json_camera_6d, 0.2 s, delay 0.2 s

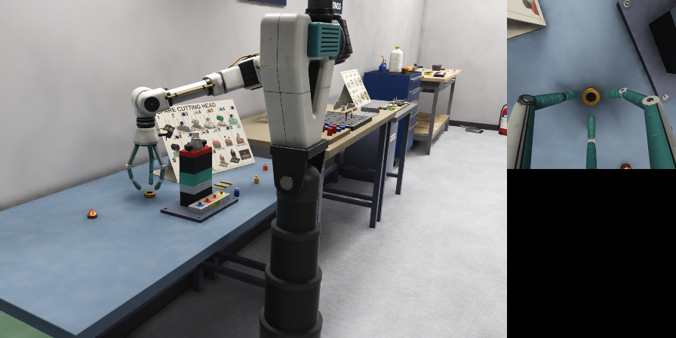R -357 54 1529, -2 96 29, 2 29 -96, 52, tips 0 -33 199, 28 16 199, -28 16 199. Base. Camera 548, 3 -96 -29
{"arm": {"position": [-0.357, 0.054, 1.529], "rotation": [1.000, 0.016, 0.023, 0.017, 0.288, -0.958], "gripper": 0.052, "thumb": [0.000, -0.033, 0.199], "index": [0.028, 0.016, 0.199], "middle": [-0.028, 0.016, 0.199]}, "base": [0.000, 0.000, 0.000]}

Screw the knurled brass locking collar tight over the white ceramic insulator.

{"arm": {"position": [-0.357, 0.078, 1.537], "rotation": [1.000, 0.016, 0.021, 0.016, 0.288, -0.957], "gripper": 0.052, "thumb": [0.000, -0.033, 0.199], "index": [0.027, 0.016, 0.199], "middle": [-0.027, 0.016, 0.199]}, "base": [0.000, 0.000, 0.000]}
